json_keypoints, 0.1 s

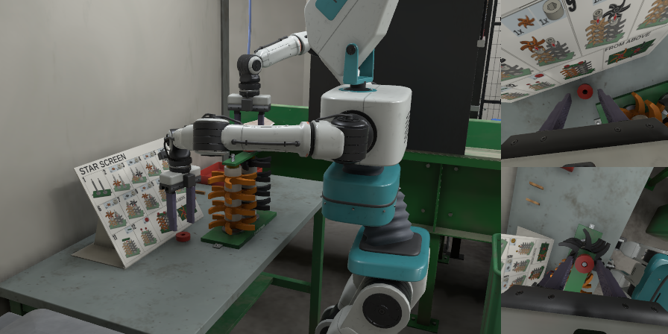R 415 -85 259, 0 0 -100, -99 -16 0, 58. L 548 131 59, 0 0 -100, -26 -97 0, 65. Base. Camera -137 1348 630, 34 -90 -27, -93 -36 1
{"right": {"points": [415.3, -85.1, 379.2, 453.8, -79.0, 259.2, 376.6, -91.1, 259.2]}, "left": {"points": [547.8, 130.8, 179.3, 537.2, 89.3, 59.4, 559.0, 172.0, 59.3]}, "base": [0.0, 0.0, 0.000]}

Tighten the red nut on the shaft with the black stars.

{"right": {"points": [415.3, -85.1, 379.2, 447.8, -63.5, 259.2, 382.6, -106.6, 259.2]}, "left": {"points": [547.9, 130.9, 179.0, 537.3, 89.4, 59.1, 559.2, 172.0, 59.0]}}
